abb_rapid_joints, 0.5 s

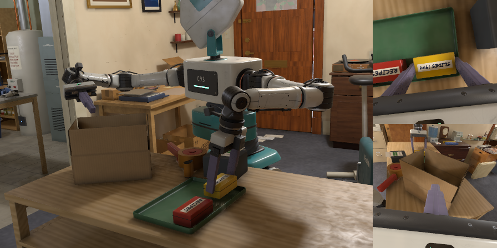R joints 82 50 -68 70 -40 78 -68, 559 -163 210, 5 91 -42, 100 -5 0, 0. L joints 90 82 -84 94 -79 89 -58, 428 448 54, 8 -21 -97, -94 -34 0, 103. Torso joints 310. Base. Camera 1144 1340 517, -55 -80 -24, -82 57 -6
T_ROB_R: MoveAbsJ [82.2,50.1,-67.7,69.9,-40.1,77.7,-68.4], vmax, fine, tool0;
T_ROB_R: g_MoveTo 0.0;
T_ROB_L: MoveAbsJ [89.9,82.2,-84.1,94.3,-78.6,88.9,-57.7], vmax, fine, tool0;
T_ROB_L: g_MoveTo 103.4;
Set_torso [309.7];
Set_base [0.0,0.0,0.0];

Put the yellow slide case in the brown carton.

T_ROB_R: MoveAbsJ [82.3,50.1,-67.7,69.9,-40.1,77.8,-68.4], vmax, fine, tool0;
T_ROB_L: MoveAbsJ [102.7,70.9,-82.8,92.2,-70.1,97.3,-33.1], vmax, fine, tool0;
T_ROB_L: g_MoveTo 97.7;
Set_torso [308.6];
Set_base [0.1,-0.1,0.0];
